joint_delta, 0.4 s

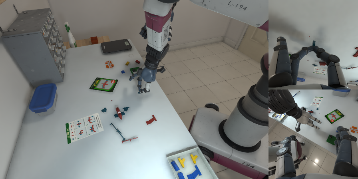R joints 132 23 24 100 31 -33 -16, 559 -59 986, 6 75 -66, 97 -19 -12, 126, tips 0 -75 145, 23 74 147, 0 74 147, -23 74 147. L joints 116 6 29 102 -98 -38 58, 542 139 790, 25 14 -96, -77 63 -11, 0, tips 0 8 144, 23 -84 143, 0 -5 146, -23 -85 142. Torso joints 205. Camera 290 632 1309, 37 -63 -68, -88 -48 -4

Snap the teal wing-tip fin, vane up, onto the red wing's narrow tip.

R497500500499500501499500 L564572474603413568334500t500486493i500496497m500521488r500507503 T501
